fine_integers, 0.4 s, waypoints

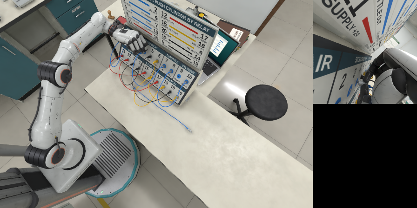R 775 75 174, -2 -58 -81, 36 -76 54, 0, tips 24 53 155, 26 80 157, 9 64 89, -14 61 79, -31 60 72. Base. Camera 385 -414 892, 24 26 -93, 65 -76 -5
77500,7530,17431,24879,4602,-1712,0,2415,5347,15459,2586,8010,15704,919,6425,8882,-1418,6138,7949,-3103,5983,7191,0,0,0

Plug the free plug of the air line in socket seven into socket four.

77684,7566,17386,24877,4611,-1725,3,2814,7548,14258,3044,5816,14306,966,6360,8916,-1442,6156,7922,-3038,5990,7183,14,15,0
